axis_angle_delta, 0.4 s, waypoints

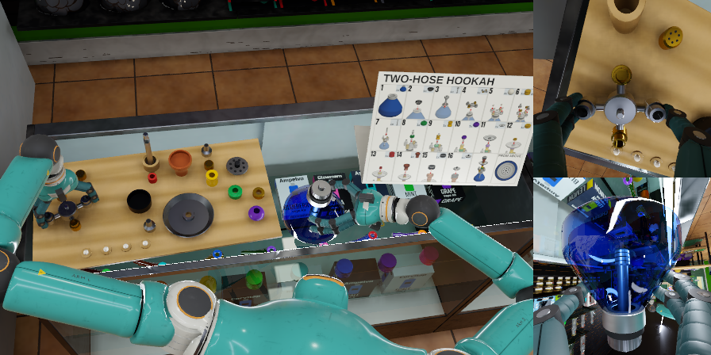R 408 32 85, 9 90 -42, -100 9 -2, 93, tips 0 -53 146, 12 63 147, -12 50 147. L 261 610 45, 1 0 -100, 69 -72 0, 108, tips 0 63 147, 12 -62 148, -12 -63 148. Base. Camera -257 95 1190, 54 6 -84, 22 -97 7

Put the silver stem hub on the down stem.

right position: -0.1 0.1 -0.7; rotation: -0.77 0.44 0.46 0.7; gripper: 7.8; thumb: 0.0 1.9 0.0; index: 0.0 -1.4 0.2; middle: 0.0 -1.5 0.0
left position: 3.3 -12.4 5.9; rotation: -0.02 0.01 1.00 24.7; gripper: 9.4; thumb: 0.0 -2.5 0.2; index: 0.0 2.1 0.2; middle: 0.0 2.1 0.2
base: 0.0 0.0 0.0
